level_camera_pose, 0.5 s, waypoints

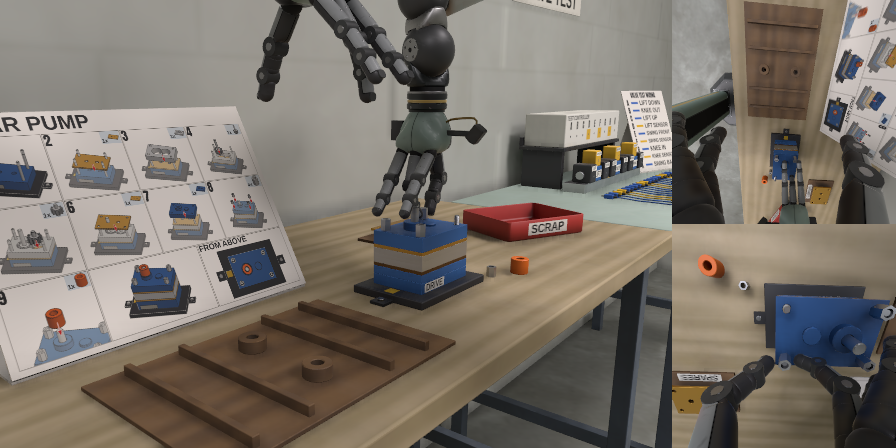R 135 175 923, 0 100 0, -58 0 -82, 21, tips 0 -20 145, 23 103 129, 0 19 146, -23 100 131. L -25 -5 665, 0 100 0, -75 0 66, 126, tips 0 76 145, 23 -103 129, 0 -74 147, -23 -103 129. Base. Camera 287, 0 21 98, 100 1 0
R534544481500600500442500418021t500500500i500500500m500500500r500500500 L494499416500600500425500566126t500500500i500500500m500500500r500500500 B500500500

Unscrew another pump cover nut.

R534543480500600500401500517020i500500501r500503497
